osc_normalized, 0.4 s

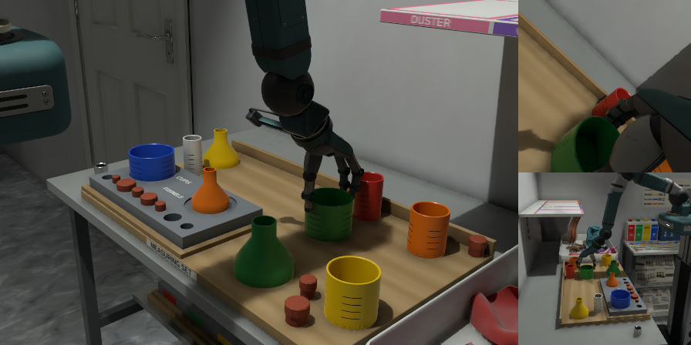R 602 6 84, 0 0 -100, 100 -2 0, 75, tips 15 3 125, 21 93 125, 4 93 126. Base. Camera -62 -587 477, 61 71 -37, 76 -65 1

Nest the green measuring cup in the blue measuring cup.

[-0.003, -0.003, 0.207, 0.000, 0.000, 0.000, -0.25, 0.000, 0.000, 0.000, 0.000, 0.000, 0.000, 0.000, 0.000, 0.000, 0.000, 0.000, 0.000]
